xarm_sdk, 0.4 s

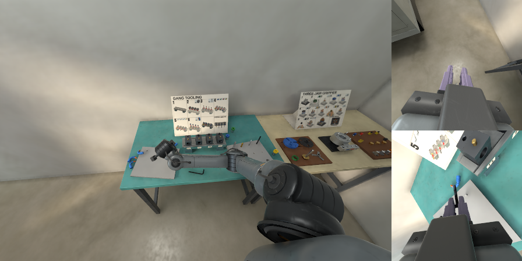R 547 -449 970, 33 -55 -77, -88 12 -46, 12. L 531 294 1060, 60 11 -79, 3 -99 -12, 20. Base. Head -65 46. Camera 194 -73 1631, 29 -63 -72, -91 -42 0
right.set_servo_cartesian([547.1, -449.5, 970.0, -149.1, -26.3, -112.3])
right.set_gripper_position(107)
left.set_servo_cartesian([530.8, 293.6, 1060.2, -171.7, -37.1, -3.1])
left.set_gripper_position(185)
base.move(0.0, 0.0, 0.0)
head.move(-64.9, 46.3)

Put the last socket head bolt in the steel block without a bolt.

right.set_servo_cartesian([534.6, -470.4, 992.8, -140.1, -12.0, -131.9])
right.set_gripper_position(2)
base.move(-0.1, 0.0, 0.0)
